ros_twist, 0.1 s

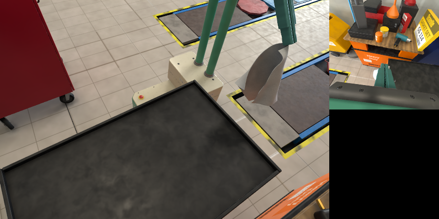R -20 661 1259, -3 67 -74, 100 5 0, 2. Camera 506 898 1583, -33 -48 -81, -87 50 6

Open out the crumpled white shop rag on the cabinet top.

twist: {linear: {x: 0.017, y: -0.001, z: -0.002}, angular: {x: 0.00, y: 0.00, z: 0.00}}
gripper: {position: 0.003}
